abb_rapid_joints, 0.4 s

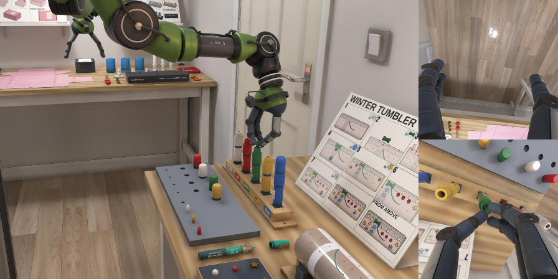R joints -5 23 62 -30 -81 -105, 596 -211 137, -14 13 -98, -36 92 17, 0, tips 0 -9 145, 12 9 147, -12 4 145. L joints 65 31 64 -38 -110 -74, 253 741 238, 0 0 -100, -100 0 0, 126, tips 0 75 145, 12 -74 147, -12 -74 147. Torso joints 841. Base. Camera 72 -1178 519, 34 88 -33, 93 -36 2
T_ROB_R: MoveAbsJ [-4.8,23.3,61.5,-30.3,-80.6,-104.9], vmax, fine, tool0;
T_ROB_R: g_MoveTo 0.0;
T_ROB_R: Set_thumb [0.0,-8.6,145.0];
T_ROB_R: Set_index [11.5,8.7,147.0];
T_ROB_R: Set_middle [-11.5,4.3,144.7];
T_ROB_L: MoveAbsJ [65.0,31.5,64.0,-38.3,-110.1,-73.9], vmax, fine, tool0;
T_ROB_L: g_MoveTo 126.1;
T_ROB_L: Set_thumb [0.0,75.2,145.4];
T_ROB_L: Set_index [11.5,-74.1,146.5];
T_ROB_L: Set_middle [-11.5,-74.1,146.5];
Set_torso [841.5];
Set_base [0.0,0.0,0.0];

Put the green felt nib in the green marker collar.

T_ROB_R: MoveAbsJ [-4.8,23.5,60.6,-30.4,-80.0,-104.5], vmax, fine, tool0;
T_ROB_R: Set_thumb [0.0,-5.1,143.7];
T_ROB_R: Set_index [11.5,3.3,144.5];
T_ROB_R: Set_middle [-11.5,4.9,145.4];
Set_base [0.2,0.1,0.0];
